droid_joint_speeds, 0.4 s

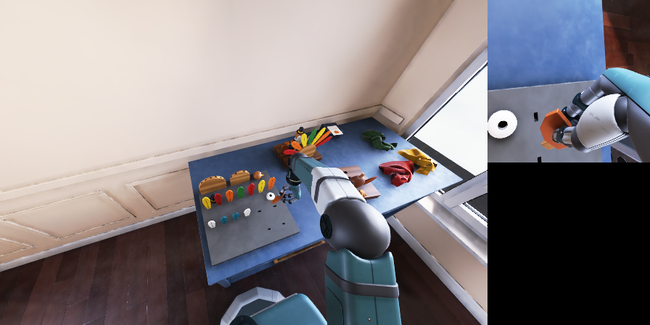R joints -66 53 74 64 114, 271 541 144, -47 30 -83, 49 -70 -52, 2, tips 14 37 125, 21 53 126, 3 55 125. Torso joints 667. Base. Head 70 50. Camera -34 245 855, 22 60 -77, 94 -34 0

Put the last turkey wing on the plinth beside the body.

[-0.02, -0.30, 0.47, -0.66, -1.25, 1.00, 0.000, 0.000, 0.000, 0.000, 0.000, 0.000, 0.000, 0.000, 0.000, 0.000, 0.000, 0.000, 0.000, 0.00, 0.00]
